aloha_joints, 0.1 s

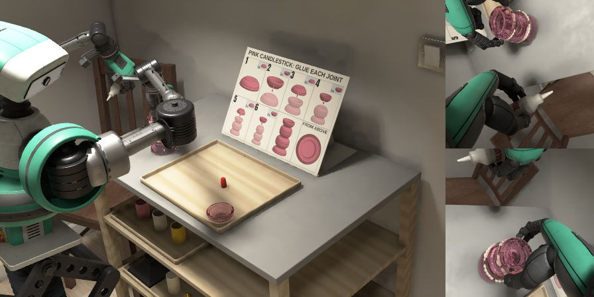R joints 98 7 -87 78 71 -60 31, 543 156 967, 0 0 -100, 71 70 0, 69, tips 15 4 124, 24 88 126, 6 89 125, -10 42 56, -22 42 51. L joints 89 64 -65 102 75 -92 -39, 525 344 1022, 13 62 -77, -42 74 52, 26, tips 14 -24 124, 24 -65 125, 6 -64 125, -10 -43 56, -22 -42 51. Torso joints 230. Base. Camera -416 -1325 1821, 55 67 -50, 74 -67 -9
[1.556, 1.113, -1.136, 1.782, 1.306, -1.607, -0.688, 0.27, 0.014, -0.024, 0.124, 0.024, -0.065, 0.125, 0.006, -0.064, 0.125, -0.010, -0.043, 0.056, -0.022, -0.042, 0.051, 1.708, 0.121, -1.521, 1.357, 1.247, -1.048, 0.534, 0.72, 0.015, 0.004, 0.124, 0.024, 0.088, 0.126, 0.006, 0.089, 0.125, -0.010, 0.042, 0.056, -0.022, 0.042, 0.051, 0.230, 0.000, 0.000, 0.000]

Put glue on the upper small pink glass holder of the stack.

[1.558, 1.113, -1.135, 1.782, 1.306, -1.608, -0.689, 0.11, 0.016, -0.044, 0.119, 0.022, -0.055, 0.122, 0.006, -0.056, 0.122, -0.010, -0.043, 0.056, -0.021, -0.042, 0.051, 1.705, 0.122, -1.524, 1.360, 1.242, -1.045, 0.536, 0.74, 0.015, 0.004, 0.125, 0.024, 0.090, 0.126, 0.006, 0.091, 0.125, -0.010, 0.043, 0.056, -0.021, 0.042, 0.051, 0.230, 0.000, 0.000, 0.000]
